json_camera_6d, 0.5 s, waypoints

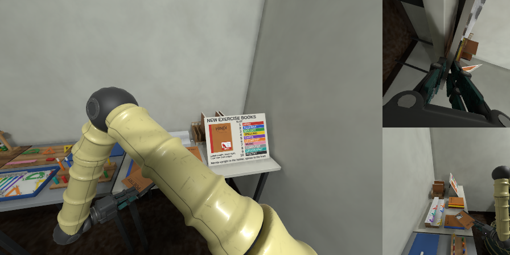R -280 317 653, 64 -17 75, 13 -94 -33, 13. Base. Head -29 28. Camera 608, 0 -88 -47
{"arm": {"position": [-0.280, 0.317, 0.653], "rotation": [-0.759, -0.306, 0.574, 0.132, -0.936, -0.326], "gripper": 0.013}, "base": [0.000, 0.000, 0.000], "head": [-0.505, 0.490]}

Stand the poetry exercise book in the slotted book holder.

{"arm": {"position": [-0.281, 0.300, 0.642], "rotation": [-0.761, -0.303, 0.574, 0.131, -0.938, -0.322], "gripper": 0.000}, "base": [0.000, 0.000, -0.001], "head": [-0.505, 0.490]}
